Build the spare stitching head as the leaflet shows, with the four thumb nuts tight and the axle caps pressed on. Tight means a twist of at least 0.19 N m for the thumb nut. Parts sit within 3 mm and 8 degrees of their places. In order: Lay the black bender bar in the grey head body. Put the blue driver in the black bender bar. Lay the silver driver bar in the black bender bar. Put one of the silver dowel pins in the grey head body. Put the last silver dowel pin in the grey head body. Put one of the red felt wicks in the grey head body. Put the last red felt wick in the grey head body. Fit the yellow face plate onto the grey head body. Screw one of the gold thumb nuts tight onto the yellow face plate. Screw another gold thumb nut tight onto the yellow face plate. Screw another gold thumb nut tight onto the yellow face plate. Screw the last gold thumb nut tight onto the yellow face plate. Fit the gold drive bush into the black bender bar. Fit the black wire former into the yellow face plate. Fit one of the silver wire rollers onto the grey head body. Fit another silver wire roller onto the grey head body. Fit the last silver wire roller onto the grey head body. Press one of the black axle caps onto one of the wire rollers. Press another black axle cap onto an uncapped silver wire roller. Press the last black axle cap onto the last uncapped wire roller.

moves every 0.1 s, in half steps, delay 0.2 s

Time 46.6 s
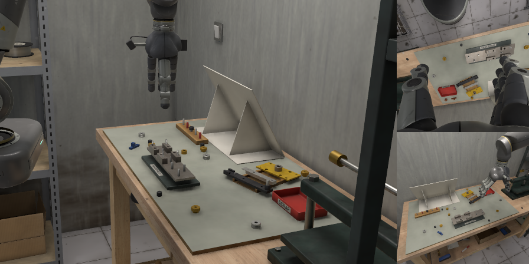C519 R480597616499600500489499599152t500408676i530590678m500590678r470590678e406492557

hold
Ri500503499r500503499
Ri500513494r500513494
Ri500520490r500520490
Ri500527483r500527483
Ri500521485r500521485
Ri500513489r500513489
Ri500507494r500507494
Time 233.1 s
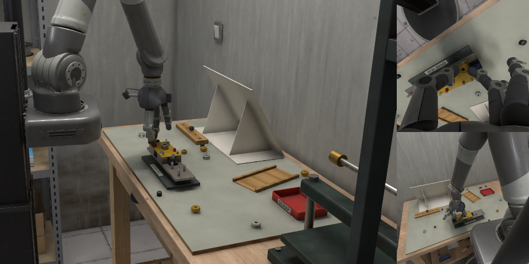C519 R468651680500600501519499598017t500480675i530603672m500520678r470603672e431496645

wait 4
R500500500
hold
hold
R500500500500502500500
R500500500500512500500
R500500500500518500500
R500500500500520500500
R500500500500522500500
R498502499500522500500
R498500499500520500500
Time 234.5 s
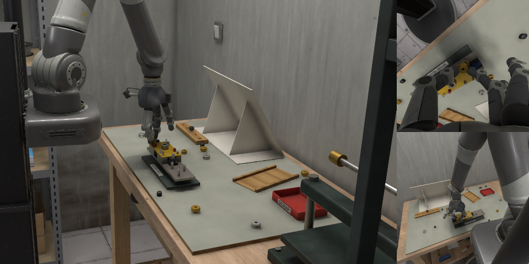C519 R468650679500600501532499595016t500480675i530603672m500519678r470603672e430496646

R500500500500520500500
R500500500500520500500
R500502500500520500500
R501500498500522500500
R501500498500522500500
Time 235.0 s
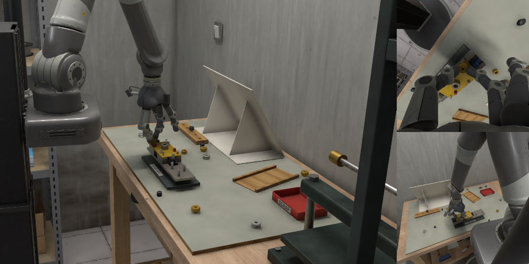C519 R468650679501600501551499586013t500481675i530603672m500517677r470603672e429496647

R500500500500520500500m500496499
R498500499500520500500m500495499
R498502499500520500500t500503499
R500500500500520500500t500503499i500497502m500494498r500497502
R501500498500520500500i500495503r500494503
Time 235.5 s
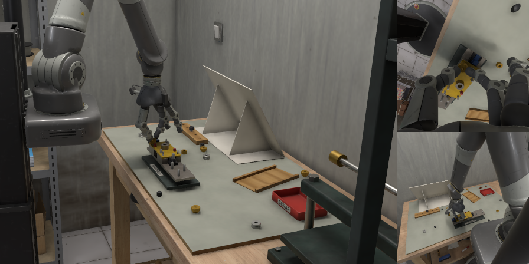C519 R468650678501600501567498574009t500483674i530603672m500515677r470603672e427496647

R501500498500520500500i500494503r500494503
R500500500500522500500t500502500i500495502r500495503
R500500500500522500500t500501500m500497499
R500500500500520500500t500501500i500499500m500496499r500499501
R500502500500520500500r500499500
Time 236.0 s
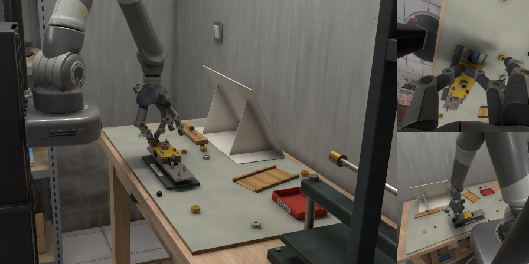C519 R468649678501600501581499558005t500485674i530596675m500513676r470597675e426496648

R500500500500520500500m500497499
R500500500500520500500m500497499
R500500500500518500500i500500501
Ri500499501
Rt500499501i500501500m500499500r500501500
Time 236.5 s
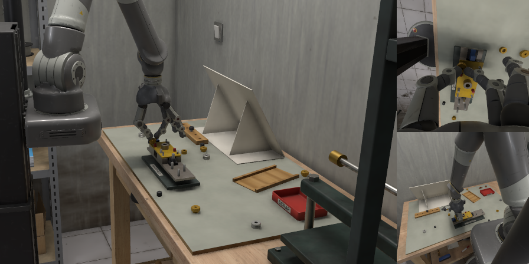C519 R468649678501600501591499541003t500486674i530596675m500512676r470595676e425496649

Rt500497501i500505497m500502500r500506497
Ri500509495r500509496
R500500500500512500500t500499501i500510495m500500501r500510495
R500502500500542500500i500508496m500498500r500507496
R500502500500568500500t500501500i500504498
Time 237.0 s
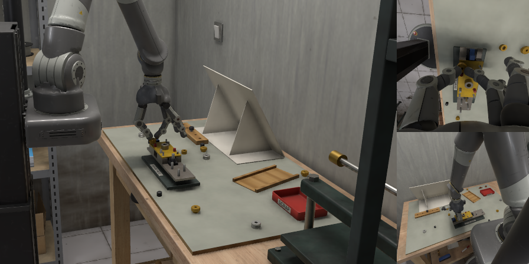C519 R468649678501600501592499538006t500484674i530602672m500514676r470603673e424496650

R502500501500478500500t500501500i500500499m500498499r500501499
Ri500499500r500499500
R501500498i500499501
Ri500499501r500499501
hold
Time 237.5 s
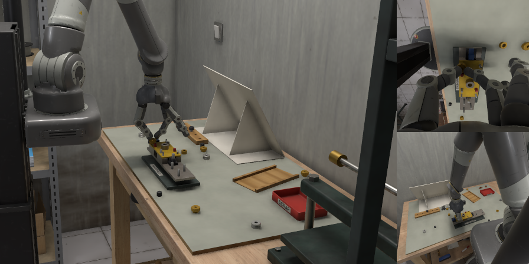C519 R468649677501600501594499535003t500485674i530607670m500512676r470606670e425496650

R500500500t500499500i500500499m500499500r500501500
Rt500494501i500508495m500505501r500508495
Rt500488502i500515490m500512502r500515489
Rt500486502i500517488m500514502r500515489
Rt500489501m500510501r500511491
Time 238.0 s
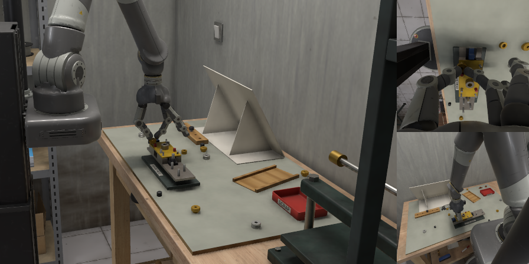C519 R468649677501600501594499535005t500485674i530608669m500513676r470609669e425496650

Rt500494500
Ri500503497
Rr500503497
Ri500503497
hold
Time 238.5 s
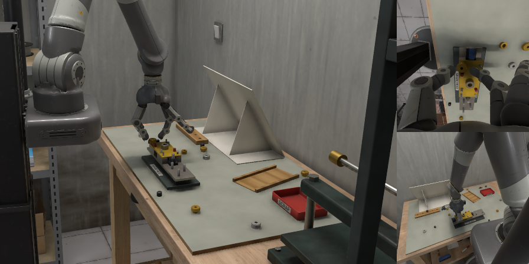C519 R468649677501600501594499534032t500471676i530622659m500527678r470622660e425496650

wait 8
R501500498500498500500
R501500498500496500500
hold
R500500497
hold
hold
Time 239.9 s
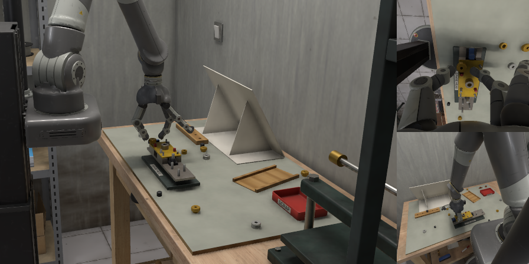C519 R468649677501600501593499536032t500471676i530622659m500527678r470622660e425496649

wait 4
Rt500505500i500503497m500494500r500503497
hold
Rt500505500
Rt500505500i500503497m500494500
Rt500505500m500494500
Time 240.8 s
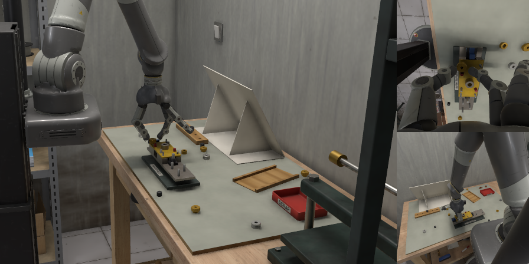C519 R468649677501600501593499536023t500475676i530622660m500521678r470621660e425496649

Rt500505500m500494500
Rt500505500m500494500
Rt500505500m500494500
Rt500505500m500499499
Rt500505500m500500499
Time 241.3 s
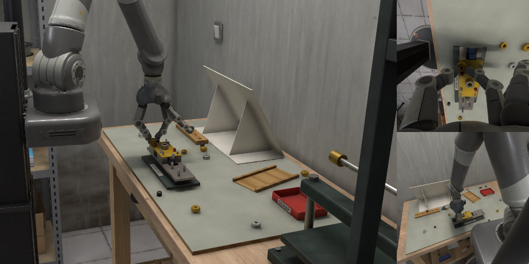C519 R468649677501600501593499536010t500481676i530621660m500515679r470621660e425496649

Rt500505500
R500500500t500506500
Rt500506500
Rt500504499
Rt500504498i500503497m500494498r500502498
R503502500t500506497i500499501m500490497r500498501
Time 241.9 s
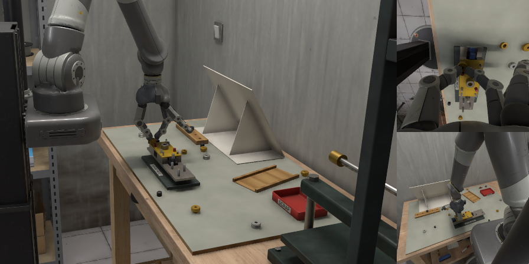C519 R468649677501600501593499536004t500487677i530621660m500514678r470621660e425496649

R500500500i500494505m500491497r500494505
Ri500492506r500493505
Ri500492506r500495504
Ri500494504r500496503
Ri500494504r500499501
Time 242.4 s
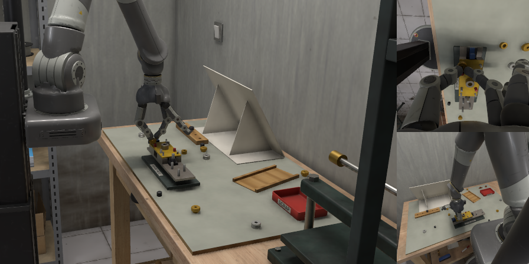C519 R468649677501600501593499536001t500488676i530615665m500513678r470613666e425496649

hold
Ri500494503r500499500
hold
Ri500496502r500498501
Ri500494503r500494503
